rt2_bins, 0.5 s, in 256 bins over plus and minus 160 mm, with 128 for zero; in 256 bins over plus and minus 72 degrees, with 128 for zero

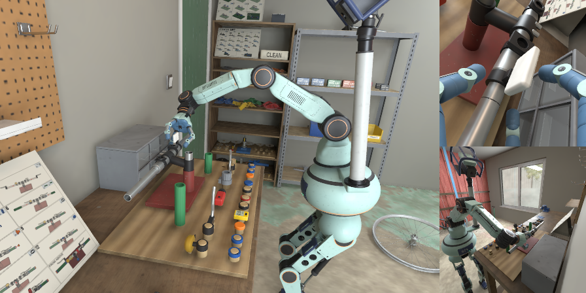R 609 253 1041, -4 86 -52, 100 8 5, 67, tips 0 -43 147, 35 21 147, -35 21 146. Base. Camera 249 1255 1410, 16 -93 -34, -98 -19 5

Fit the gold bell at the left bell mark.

0 120 64 172 90 175 93 137 128 128 128 128 128 128 128 128 128 128 128 128
